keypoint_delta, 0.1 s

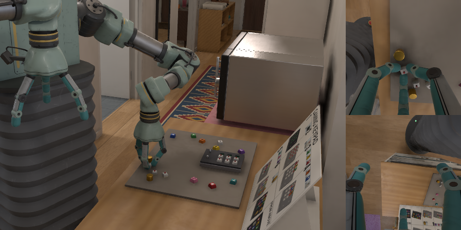R -263 371 893, 0 100 0, 65 0 76, 142, tips 0 -82 147, 71 41 147, -71 41 147. L -53 667 1201, 0 100 0, 95 0 30, 15, tips 0 15 147, 14 -8 147, -14 -7 147. Base. Camera 690, 1 38 92, 100 -4 0

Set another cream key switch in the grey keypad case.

R500500500 L500501501487500495515501504t500497499i495503498m505502498 B500500500
